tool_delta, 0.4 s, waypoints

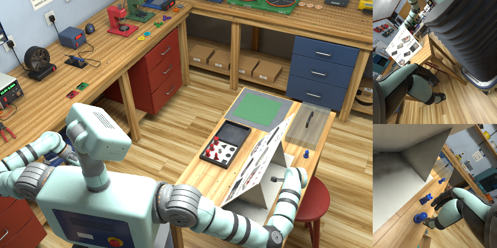R 369 1242 898, 0 100 0, 48 0 88, 30, tips 13 18 105, 18 61 105, 3 60 105. L -527 1208 980, 0 100 0, -97 0 23, 26, tips 12 -20 105, 18 -59 106, 4 -58 105. Base. Camera 1320, -4 69 72, 100 6 0

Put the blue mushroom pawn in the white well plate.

R499501537500500500501t500500500 L500500500500500500501t500500500i500500500m500500500 B500500500
